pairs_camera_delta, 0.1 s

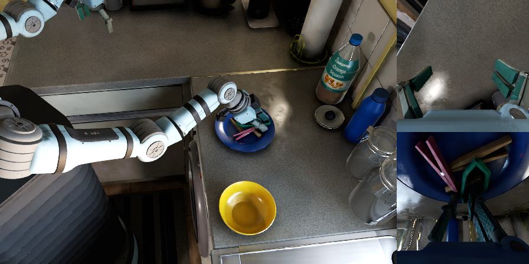R 197 -29 1065, 58 36 72, -12 -84 52, 22. L -356 -380 1201, -1 57 82, -78 -51 35, 120. Camera 891, 1 -57 -82

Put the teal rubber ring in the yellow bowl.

R: position x=+0 y=+0 z=+0 rotation rx=+0.0 ry=+0.0 rz=+0.0 grip=-15 | L: position x=+0 y=+0 z=+0
